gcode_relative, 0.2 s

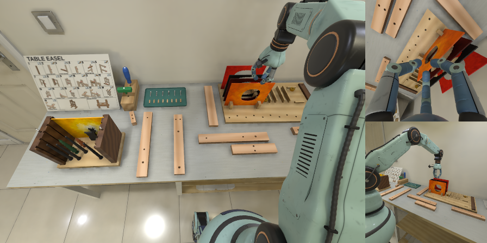R 605 -115 254, 0 0 -100, 98 18 0, 23, tips 0 -19 147, 16 9 146, -17 10 146. Base. Camera 40 213 742, 54 3 -84, 5 -100 0

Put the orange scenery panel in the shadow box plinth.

G91 G1 X17.9 Y-1.6 Z-12.8 A0.1 B-0.2 C-5.6 S23.1
